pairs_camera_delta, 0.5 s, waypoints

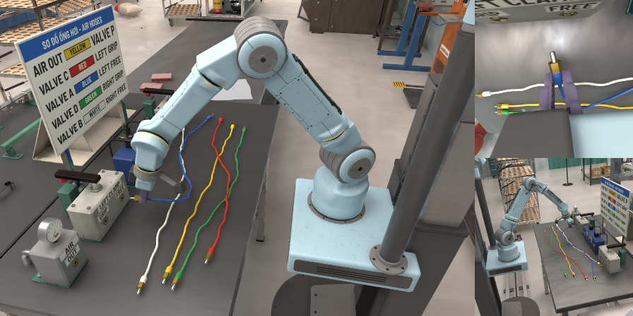R -252 108 916, -27 78 57, 5 -58 82, 13. Base. Camera 692, 0 -82 -58

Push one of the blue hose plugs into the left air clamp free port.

position x=-27 y=+9 z=+32 rotation rx=-0.1 ry=+7.5 rz=+5.3 grip=-12 | base forward=+0 left=+0 turn_left=+0.0
